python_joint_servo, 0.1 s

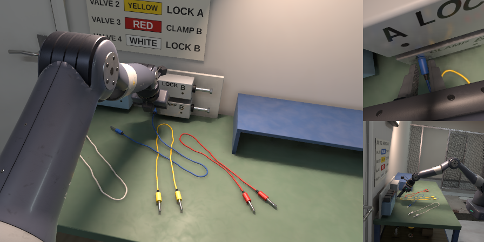R joints 0 66 45 0 34 0, 812 7 51, 57 1 -82, 0 -100 -1, 20. Torso joints 516. Base. Camera 33 -210 555, 82 13 -56, 19 -98 6
arm.servo_j([-0.008, 1.157, 0.781, 0.003, 0.598, 0.007])
arm.gripper.move(0.020)
torso.move(0.516)
base.move(0.000, 0.000, 0.000)

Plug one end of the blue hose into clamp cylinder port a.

arm.servo_j([-0.008, 1.156, 0.784, 0.004, 0.594, 0.005])
arm.gripper.move(0.034)
